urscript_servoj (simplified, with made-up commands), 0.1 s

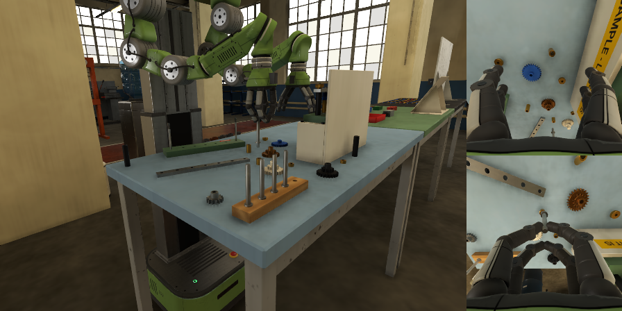R joints -21 -14 70 58 116 152 47, 468 -48 1011, 1 0 -100, -1 100 0, 2, tips 18 -8 145, 18 11 145, -18 5 145, -18 -5 145. L joints 11 -35 77 75 110 159 -81, 406 261 1008, 0 0 -100, 100 0 0, 126, tips 18 74 147, 18 -74 147, -18 -74 147, -18 74 147. Torso joints 808. Base. Camera 965 -683 1118, -68 68 -27, 72 70 -3
right: servoj([-0.3687, -0.2398, 1.2248, 1.0187, 2.0326, 2.6501, 0.8258])
right: rq_move(250)
right: set_thumb([0.018, -0.008, 0.145])
right: set_index([0.018, 0.011, 0.145])
right: set_middle([-0.018, 0.005, 0.145])
right: set_ring([-0.018, -0.005, 0.145])
left: servoj([0.1926, -0.6144, 1.3445, 1.3080, 1.9232, 2.7811, -1.4147])
left: rq_move(0)
left: set_thumb([0.018, 0.074, 0.147])
left: set_index([0.018, -0.074, 0.147])
left: set_middle([-0.018, -0.074, 0.147])
left: set_ring([-0.018, 0.074, 0.147])
set_torso([0.808])
set_base([0.000, 0.000, 0.0000])

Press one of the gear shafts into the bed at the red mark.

right: servoj([-0.4567, -0.3756, 1.2910, 1.1007, 1.9851, 2.7108, 0.8623])
right: rq_move(255)
right: set_thumb([0.018, 0.020, 0.127])
right: set_index([0.018, -0.029, 0.118])
right: set_middle([-0.018, -0.033, 0.116])
right: set_ring([-0.018, 0.033, 0.116])
